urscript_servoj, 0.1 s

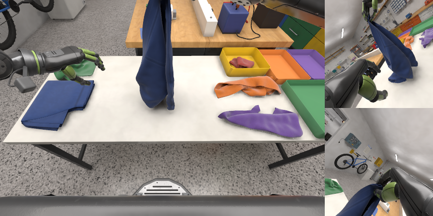R joints 108 40 -85 109 47 -36 61, 547 5 482, 55 46 -69, 54 44 72, 0, tips 16 39 124, 20 55 125, 4 54 124, -13 50 122, -27 52 109. L joints 58 81 -53 120 100 -37 -13, 460 236 280, 29 -29 -91, -64 65 -42, 55, tips 15 -12 125, 21 -82 126, 4 -82 125, -13 -82 122, -27 -84 110. Torso joints 442. Base. Head 0 55. Camera 95 1 600, 57 0 -82, 0 -100 0
servoj([1.8867, 0.7042, -1.4797, 1.9081, 0.8193, -0.6357, 1.0642]) # right
rq_move(254) # right
set_thumb([0.016, 0.039, 0.124]) # right
set_index([0.020, 0.055, 0.125]) # right
set_middle([0.004, 0.054, 0.124]) # right
set_ring([-0.013, 0.050, 0.122]) # right
set_little([-0.027, 0.052, 0.109]) # right
servoj([1.0182, 1.4196, -0.9179, 2.0998, 1.7514, -0.6390, -0.2266]) # left
rq_move(109) # left
set_thumb([0.015, -0.012, 0.125]) # left
set_index([0.021, -0.082, 0.126]) # left
set_middle([0.004, -0.082, 0.125]) # left
set_ring([-0.013, -0.082, 0.122]) # left
set_little([-0.027, -0.084, 0.110]) # left
set_torso([0.442])
set_base([0.000, 0.000, 0.0000])
set_head([-0.0007, 0.9582])

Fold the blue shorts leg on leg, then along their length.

servoj([1.8965, 0.7091, -1.4888, 1.8958, 0.8552, -0.6066, 1.0331]) # right
rq_move(255) # right
set_thumb([0.017, 0.052, 0.119]) # right
set_index([0.020, 0.049, 0.123]) # right
set_middle([0.004, 0.053, 0.124]) # right
servoj([1.0216, 1.4079, -0.9166, 2.0870, 1.7632, -0.6551, -0.2222]) # left
rq_move(108) # left
set_index([0.021, -0.083, 0.125]) # left
set_middle([0.004, -0.081, 0.126]) # left
